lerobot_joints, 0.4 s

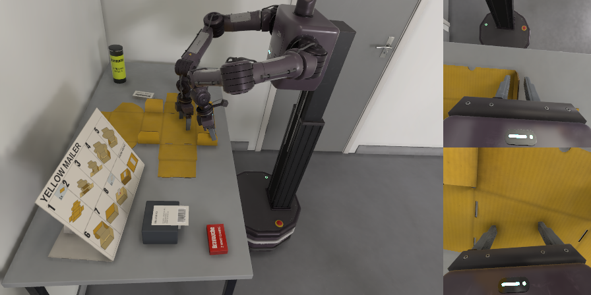R joints 81 9 -112 72 -65 -2 134, 494 -28 15, 0 0 -100, -34 94 0, 90. L joints 91 30 -118 100 -70 14 158, 364 134 67, -34 0 -94, 0 100 0, 30. Torso joints 776. Base. Camera 498 1140 855, -13 -75 -64, -99 8 11
{"right_j1.pos": 80.5, "right_j2.pos": 9.3, "right_j3.pos": -111.5, "right_j4.pos": 71.9, "right_j5.pos": -65.2, "right_j6.pos": -2.0, "right_j7.pos": 133.7, "right_grip.pos": 82, "left_j1.pos": 90.5, "left_j2.pos": 30.2, "left_j3.pos": -117.6, "left_j4.pos": 100.3, "left_j5.pos": -70.1, "left_j6.pos": 14.1, "left_j7.pos": 158.1, "left_grip.pos": 27, "t1.pos": 776.4, "forward.pos": 0.0, "left.pos": 0.0, "turn_left.pos": 0.0}

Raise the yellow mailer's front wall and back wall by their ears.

{"right_j1.pos": 79.4, "right_j2.pos": 8.6, "right_j3.pos": -112.1, "right_j4.pos": 69.9, "right_j5.pos": -64.3, "right_j6.pos": -2.0, "right_j7.pos": 132.8, "right_grip.pos": 82, "left_j1.pos": 89.2, "left_j2.pos": 29.3, "left_j3.pos": -118.1, "left_j4.pos": 98.4, "left_j5.pos": -69.4, "left_j6.pos": 13.8, "left_j7.pos": 157.3, "left_grip.pos": 25, "t1.pos": 775.9, "forward.pos": 0.0, "left.pos": 0.0, "turn_left.pos": 0.0}
